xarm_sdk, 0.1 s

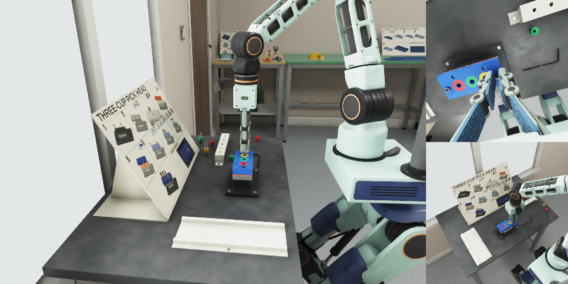R 375 60 952, 0 0 -100, -9 -100 0, 9. Camera 389 923 1314, 9 -92 -38, -100 -8 -2
arm.set_servo_cartesian([375.1, 59.6, 951.7, 179.7, 0.0, -5.2])
arm.set_gripper_position(53)

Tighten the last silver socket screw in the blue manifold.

arm.set_servo_cartesian([375.2, 59.5, 951.8, 179.8, 0.0, -7.1])
arm.set_gripper_position(0)
